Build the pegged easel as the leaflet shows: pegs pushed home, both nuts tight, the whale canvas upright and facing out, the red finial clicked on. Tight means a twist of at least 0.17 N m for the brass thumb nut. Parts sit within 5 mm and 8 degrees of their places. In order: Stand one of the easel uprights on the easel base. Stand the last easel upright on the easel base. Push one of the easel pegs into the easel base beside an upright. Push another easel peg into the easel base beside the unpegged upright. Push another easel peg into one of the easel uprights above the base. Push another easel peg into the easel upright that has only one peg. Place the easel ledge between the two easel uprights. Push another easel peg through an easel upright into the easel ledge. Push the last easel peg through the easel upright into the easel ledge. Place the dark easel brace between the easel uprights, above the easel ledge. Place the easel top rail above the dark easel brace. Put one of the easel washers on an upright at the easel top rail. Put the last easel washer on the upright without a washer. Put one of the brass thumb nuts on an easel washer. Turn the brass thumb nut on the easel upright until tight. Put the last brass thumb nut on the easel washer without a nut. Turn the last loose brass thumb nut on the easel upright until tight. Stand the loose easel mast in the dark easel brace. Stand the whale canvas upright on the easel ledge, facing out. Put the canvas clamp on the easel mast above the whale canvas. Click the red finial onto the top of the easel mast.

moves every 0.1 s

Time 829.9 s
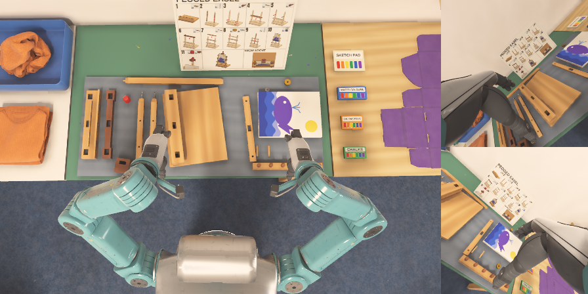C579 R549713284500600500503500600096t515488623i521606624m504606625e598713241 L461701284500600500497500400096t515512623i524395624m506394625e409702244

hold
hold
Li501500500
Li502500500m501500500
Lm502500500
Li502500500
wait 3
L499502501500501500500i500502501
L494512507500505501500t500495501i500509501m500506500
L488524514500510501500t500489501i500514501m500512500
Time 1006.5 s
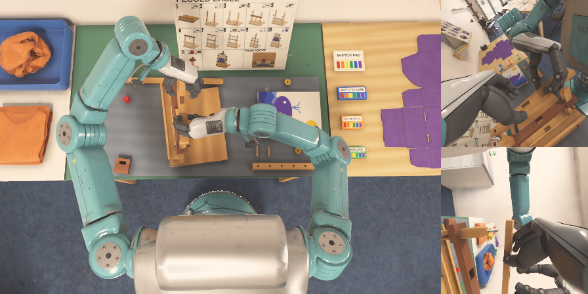C579 R474699307438565544422457454019t516528624i524567626m506557623e580717286 L473696325487597480401485493037t515479624i524427625m507427626e413682293

L498515497499500502500
L498512497499500502500
Rt494514496i499488496 L498511497
L498510498
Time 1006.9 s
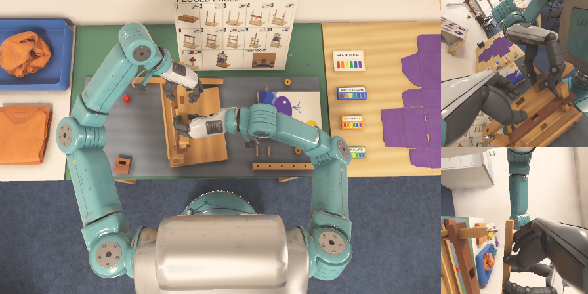C579 R474699307438565544422457454019t516528624i524567626m506557623e580717286 L472701324484597479402483493037t515479624i524427625m507427626e411685293

L499507499
L499502499
hold
Lt500497500i500503500m500504500
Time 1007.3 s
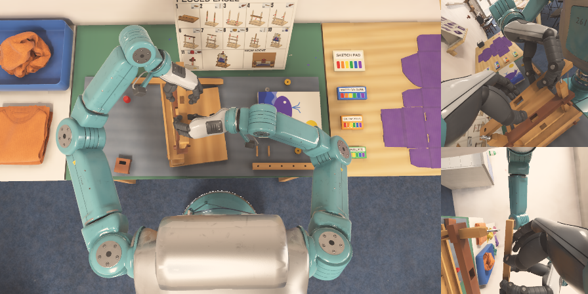C579 R474699307438565545422457454019t516528624i524567626m506557623e580717286 L472703324484597479402483493037t515479624i524427625m507427626e411686292

Lt500495500i500505500m500506500
Lt500495500i500505500
L500500500t500495500i500505500m500506500
Lt500496500i500505500m500506500
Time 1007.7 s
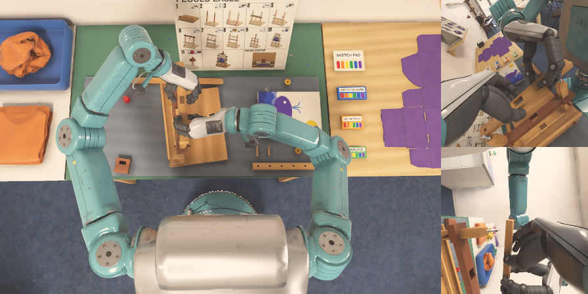C579 R474699307438565545422457454019t516528624i524567626m506557623e580717286 L472703324484597479402483493025t516473624i524433625m507434626e411686292

Lt500496500i500505500m500506500
Lt499496500i500505500m500501499
Lt500499500i500501500m499503499
Lt501484495i499507497m499510495
Lt503470487i498515494m499517492
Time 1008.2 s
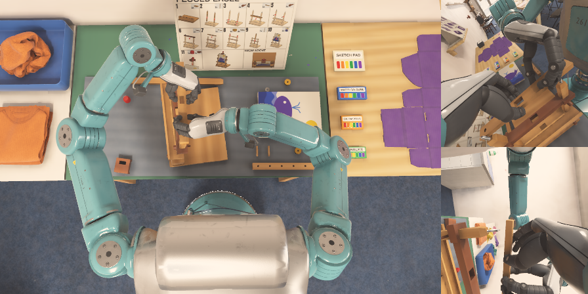C579 R474699307438564545422457454019t516528624i524567626m506558623e580717286 L472703324484597479402483493020t515471625i524436626m506436626e411686292

Lt505461480i497520492m499522489
Lt505462481
Li497520492
hold
hold
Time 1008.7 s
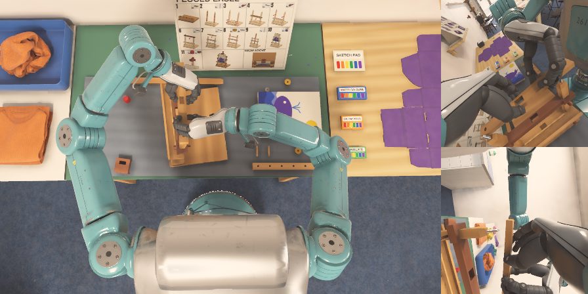C579 R474699307438564544422457454019t516529624i524568626m506558623e580717286 L472703324484597479402483493017t517469624i526437625m511437625e411686292

hold
R501492500500499500500t497507498i499494498
R504484500t500499500i500499500
R513481499i500501500m500501500 L499501499500501500500
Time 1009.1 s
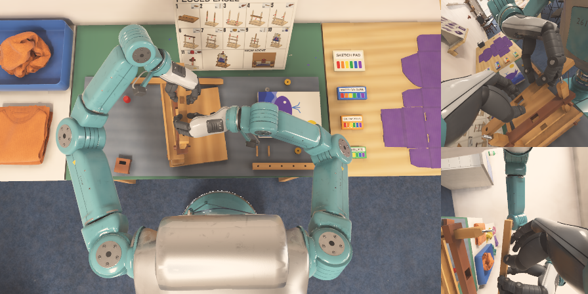C579 R475695307438564544422457454019t515528624i524568626m506558623e580715287 L472702324484597479402483493017t517469624i526437625m511437625e411686292

R524485498t500499500i500501500m500502500 L499503500
R534492498t500494500i500506500m500510501
R538496498t500489500i500509499m500516502 L501499500
R534498498i500507499m500515502 Lt505462481i495519493m494522489
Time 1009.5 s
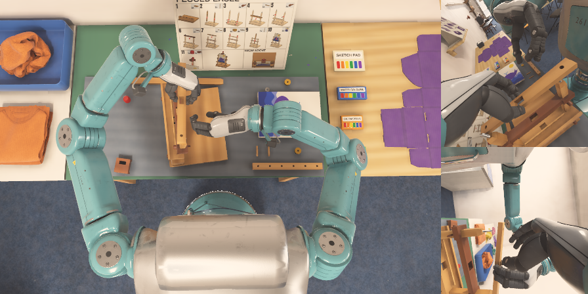C579 R488691306437564544423457453031t515523624i524573626m506567624e590713284 L472703324484597479402483494017t516469624i526437625m511437625e411686292

R527499498t500494500
R516499499i500501500
R506500500m500502500
hold
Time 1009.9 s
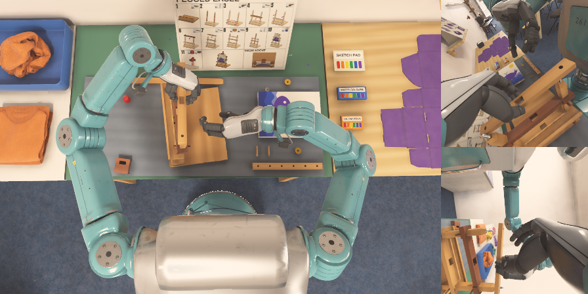C579 R495691306437564544423457453044t515517624i524577625m506576625e596713280 L472703324484597479402483494017t516469624i525437625m511437625e411686292

hold
hold
L502495500503502503500
L504491500506504505500e502484502
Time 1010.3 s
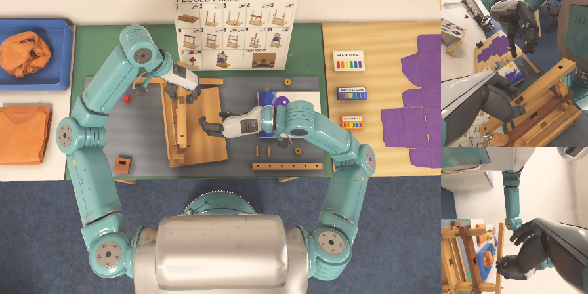C579 R495691306437564544423457453044t515517624i524577625m506576625e596713280 L472702324482597482402480495017t516469624i525437625m511437625e411686292

L505488500510503505500t506462480m494523489e497478500
L503488500511500503500
L498492500510495501500
L495498500508491500500
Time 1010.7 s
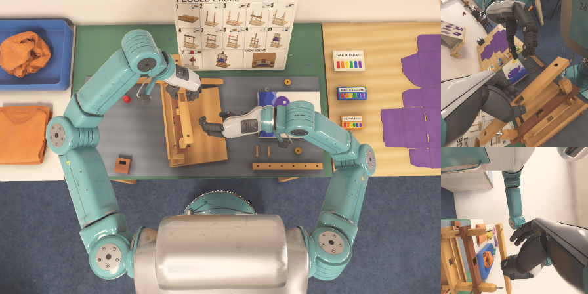C579 R495691306437564544423457453044t515517624i524577625m506576625e596713281 L472698325478597496403478489017t519469624i524436625m509438625e409679292

L496501500504493500500m496521490
hold
hold
L501500500499505499500t501462481i497521492m504515493
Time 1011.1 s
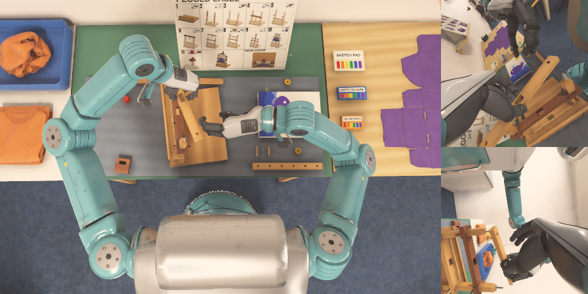C579 R495691306437564544423457453044t515517624i524577625m506576625e596713281 L472698325478598497404478484016t522469624i524436626m500441624e407680291

L501500500497509499500
L501501500496511498500
L501501500496511498500t497462481i497522491m501516492
L500501500498507499500
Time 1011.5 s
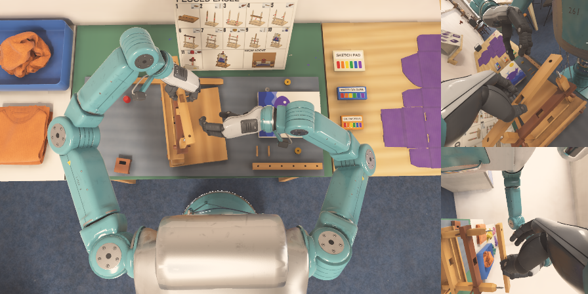C579 R495691306437564544423457453044t515517624i524577625m506576625e596713281 L472699325480598495402480501017t522469624i524436626m505439626e409681292

L500500500
hold
Lt498462481i496521491m500518490
hold
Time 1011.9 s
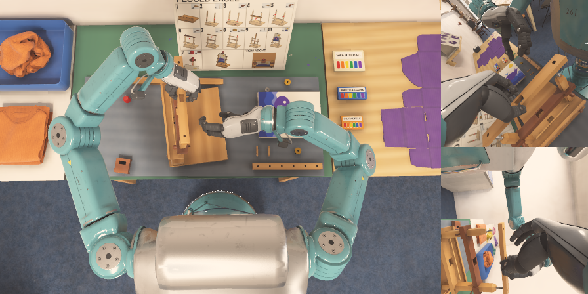C579 R495691306437564544423457453044t515517624i524577625m506576625e596713281 L472699325480598495402480501017t519469624i525436625m505438626e410681292

L500501500502500500500
L499504500505499499500t499463482m500520490
L498505500505499498500
L499503500503499499500
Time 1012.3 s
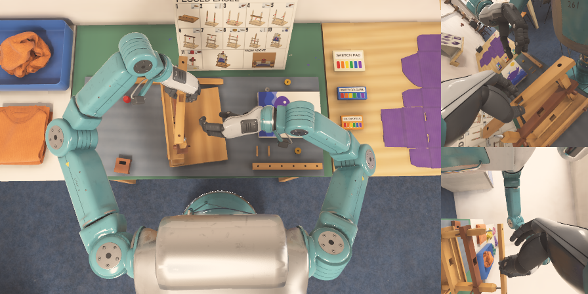C579 R495691306437564544423457453044t515517624i524577625m506576625e596713281 L472700325481598500402481499017t515469624i525437625m509437626e407682291

L500502500
L499504500i496518493
L498506500
L498507500
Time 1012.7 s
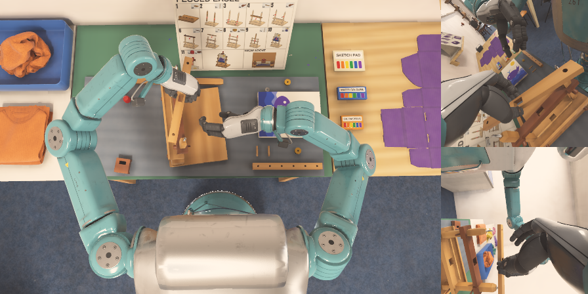C579 R495691306437564544423457453044t515517624i524577625m506576625e596713281 L471702325481598501402481499017t512469623i524438625m510436626e406683291

L499505500t507463482m495523489
hold
L500500500
hold
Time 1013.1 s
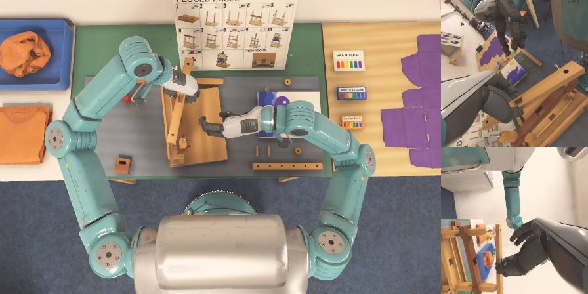C579 R495691306437564544423457453044t515517624i524577625m506576625e596713281 L471703325481598501402481499017t512469623i524438625m511436626e406684290

Lt508462481m494523488
Lt508465484i498516494m494521490
L501497500t508471488i498513495m495518491
L501494500t506476491i499511496m499515493
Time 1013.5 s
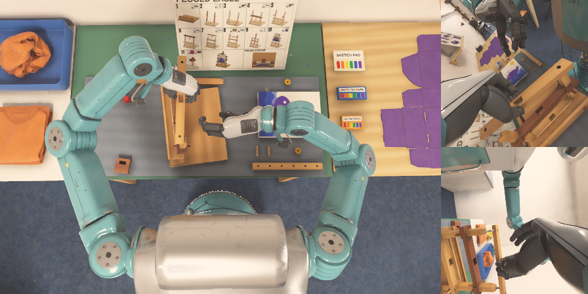C579 R495691306437564544423457453044t515517624i524577625m506576625e596713281 L471702325481598501402481499018t515469624i524437625m505437626e406684290

L502492500t504480493i499510497m500512495
L502492500t503482494i499509497m500510496
L502492500t502483495i499508498
L501493500t501484496i499507498m499509497
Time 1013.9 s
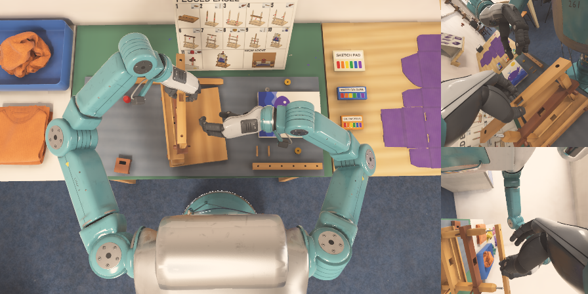C579 R495691306437564544423457453044t515517624i524577625m506576625e596713281 L472699325481598501402481499019t516471624i524437625m506437626e407682291

L501495500t501485496
Lt501486496m500508497
Li499506498m500507497
hold
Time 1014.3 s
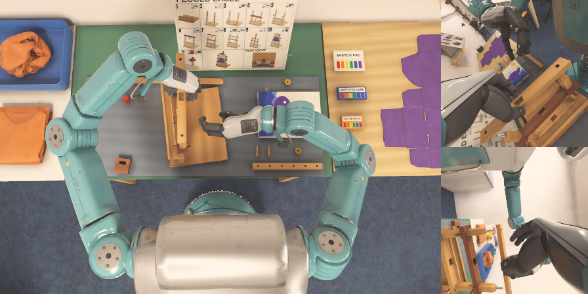C579 R495691306437564544423457453044t515517624i524577625m506576625e596713281 L472698325481598501402481499019t516471624i524437625m506437626e408681291

Lt501487496
L500501500500499500500
L500502500500497501500
L500503499499495502500
L501503499499494502500
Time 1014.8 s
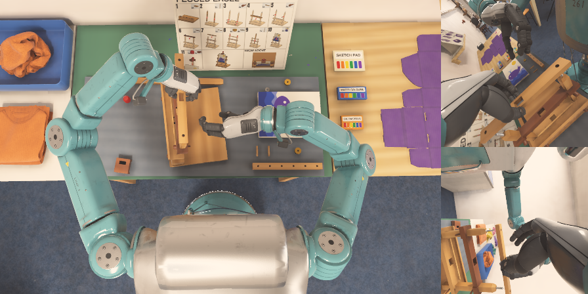C579 R495691306437564544423457453044t515517624i524577625m506576625e596713281 L472699325480598500402480495019t516471624i524437625m506437626e408681291

L501503499499495501500
L500502499500497500500
hold
hold
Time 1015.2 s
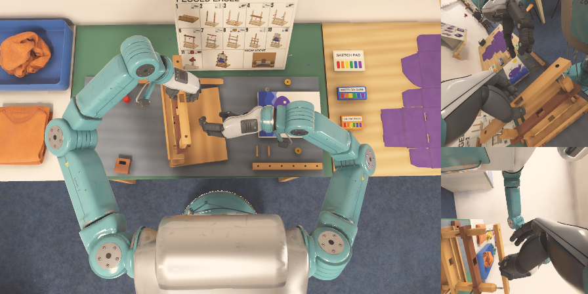C579 R495691306437564544423457453044t515517624i524577625m506576625e596713281 L472700324479598498403479490019t516471624i524437625m506437626e407681291

hold
L499503500
L499506500499500501500
L498507500
